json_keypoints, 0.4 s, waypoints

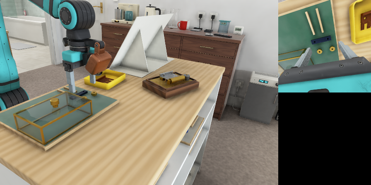R 599 -53 57, 0 0 -100, 9 100 0, 86. Camera 1044 -549 334, -38 82 -42, 90 44 5
{"arm": {"points": [598.1, -53.0, 177.0, 594.0, -105.4, 56.8, 603.4, 0.3, 57.2]}}

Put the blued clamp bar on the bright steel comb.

{"arm": {"points": [588.0, -58.9, 143.2, 584.4, -112.2, 23.4, 592.2, -6.4, 23.1]}}
